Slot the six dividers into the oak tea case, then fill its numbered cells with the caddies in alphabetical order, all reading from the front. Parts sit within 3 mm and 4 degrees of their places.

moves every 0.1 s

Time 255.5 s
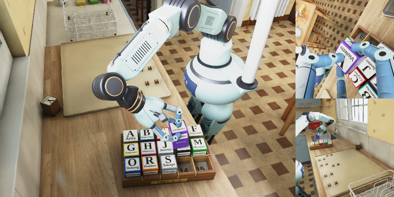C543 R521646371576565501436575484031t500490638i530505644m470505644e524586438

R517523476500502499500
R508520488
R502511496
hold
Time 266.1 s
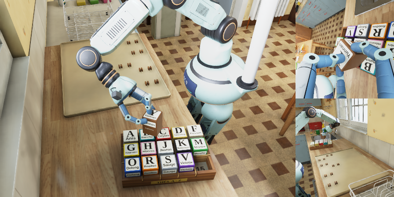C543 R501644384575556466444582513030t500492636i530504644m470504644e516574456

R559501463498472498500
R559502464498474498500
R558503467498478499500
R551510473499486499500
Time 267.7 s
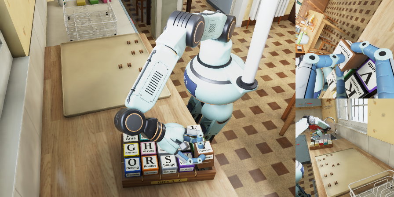C543 R538662365586552502449585484030t500492636i530504644m470504644e527594431

R498505501
R496503502
R495502502
R496502502
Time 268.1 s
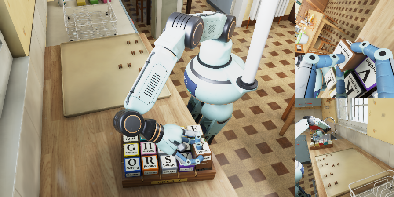C543 R537663365585552502449584484030t500492636i530504644m470504644e526595431

R498503501
R501504500502500502500
R502505499503500503500
R502503499502500503500
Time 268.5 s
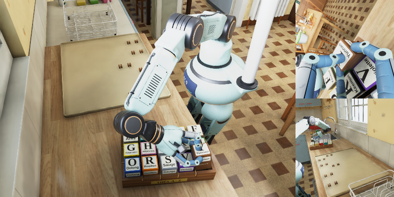C543 R537665365584554502447584485030t500492636i530504644m470504644e527596431

hold
Rt500501499
Rm536494482
hold
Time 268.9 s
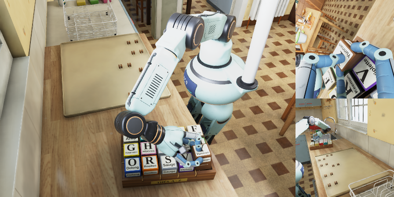C543 R537665365584555503446583486030t500492636i530504644m470504644e527595431

R501501500502500502500
R503502498503500505500t500501500
R504503498504500506500i463496483
R504503498504500506500
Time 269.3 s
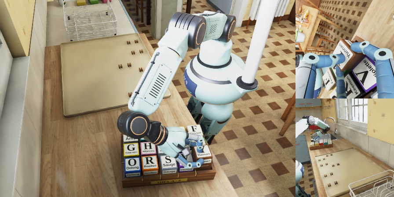C543 R538666364580559505441580489030t500492636i530504644m470504644e529594430

R504502497503500505500
R503503498503500504500
R503504498503500504500
R502504498
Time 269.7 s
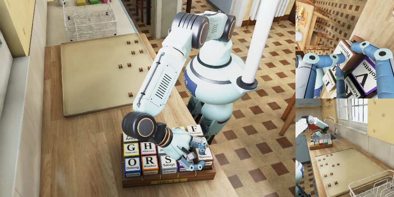C543 R539668364577564507437577492030t500492636i530504644m470504644e531594429

R501503499
R500502500
hold
hold
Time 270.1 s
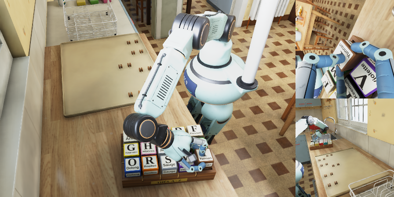C543 R540669363576565508436576493030t500492636i530504644m470504644e531594428

R504498500i469494486m530493486
R508496501i488497497m512497497
R509494501t500499500i501500500m500501500
R507494500t500497500i502502500m498502500
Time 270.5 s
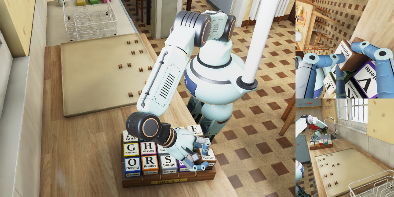C543 R542667364576565508436576493032t500492637i531504645m469503644e532592429

R505493499t500495501i503503500m497503500
R503491499t500479507i509510501m491510501
R500488500t500476508i507514502m491514502
R498482501t500481507i501510502m499511502
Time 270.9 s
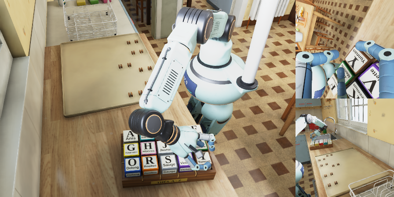C543 R544664363576565508436576493056t500474643i538514646m462513646e533590430

R497469503t500478504i507511501m493512501
R495458505t500488502i502505500m500505500
R489453508496503504500t500480501i512509500m489509500
R484454511490505509500t500494500i502503500m498503500
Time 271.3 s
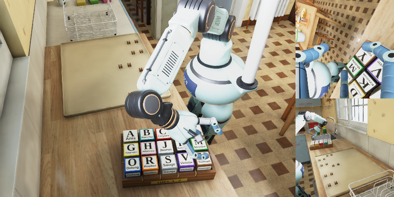C543 R542650365575565507435576493077t500456647i542523647m459522647e534580435

R479460515485508514500t500485500i511507500m489507500
R473468517483510518500t500494500i504503500m495503500
R465477522480511522500t500484500i514508500m486508500
R459485525479512523500t500491500i504503500m495503500
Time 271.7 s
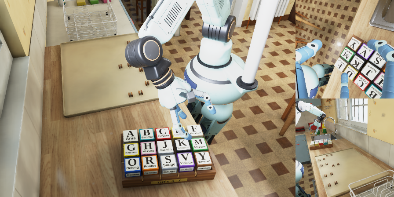C543 R529634372554581476416552486105t500439647i552530647m448530647e540556456

R459492524482511521500t500486499i512507499m488508499
R463498519487509518500t500486500i515509499m485509499
R473501512492505511500t500489500
R483501506497502505500
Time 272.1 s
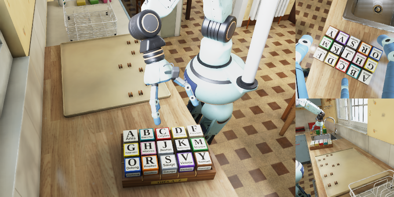C543 R514632379530584454405528489139t500423647i567539647m433539647e545546471

R491501503t500496499m498501500
hold
Rt500498500
hold
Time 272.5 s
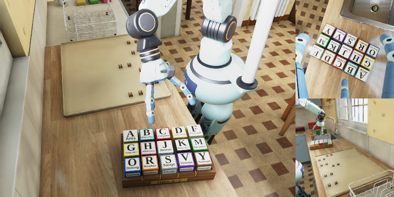C543 R510632380528584453404526490142t500417646i571541646m429541646e544546471

hold
hold
hold
hold
